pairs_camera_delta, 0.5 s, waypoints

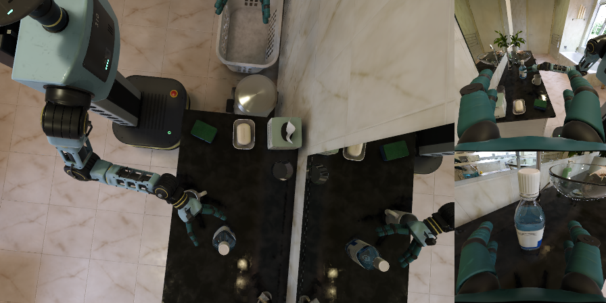R -67 273 1025, 62 71 32, -74 67 -5, 112, tips 19 -66 131, 19 66 131, -19 66 131, -19 -66 131. L 42 -378 769, -20 98 4, -98 -20 1, 112, tips 19 66 131, 19 -66 131, -19 -66 131, -19 66 131. Camera 1189, 0 -8 -100

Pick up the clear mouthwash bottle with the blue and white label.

R: position x=+25 y=+29 z=+28 grip=-7 thumb thumb_x=+0 thumb_y=+6 thumb_z=+0 index index_x=+0 index_y=-5 index_z=+0 middle middle_x=+0 middle_y=-6 middle_z=+0 ring ring_x=+0 ring_y=+6 ring_z=+0 | L: position x=+0 y=+0 z=+0 rotation rx=-0.1 ry=+0.1 rz=+0.0
